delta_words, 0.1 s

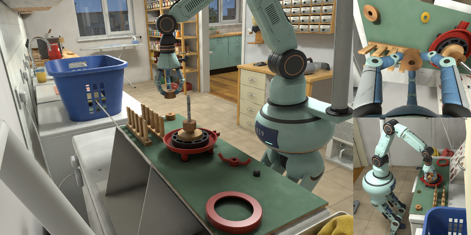R -42 271 1058, -1 100 1, 13 1 -99, 42, tips 0 -29 146, 25 14 146, -25 14 146. Base. Camera 473, -2 34 94, 100 6 0

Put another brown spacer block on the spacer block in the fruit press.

R right 23 up 26 near 54 tipaway 0 close 15t500510497i486493495m513493495 B500500500
